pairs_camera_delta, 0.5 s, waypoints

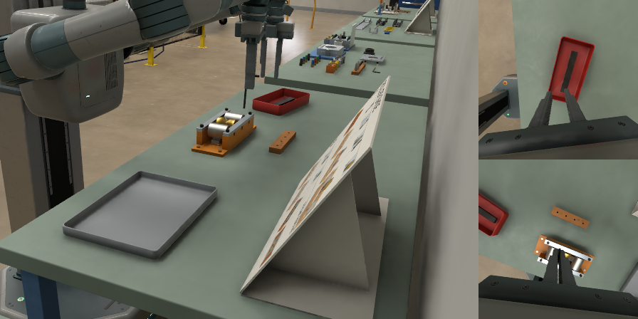R 28 -202 1285, -5 92 39, -12 39 -91, 4. L 98 -277 1558, -5 92 39, 98 12 -16, 32. Base. Camera 467, 5 -92 -39

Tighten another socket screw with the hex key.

R: position x=+20 y=-17 z=+41 rotation rx=+2.0 ry=-36.9 rz=-16.0 grip=-4 | L: position x=+0 y=+0 z=+0 | base forward=+0 left=+0 turn_left=+0.0
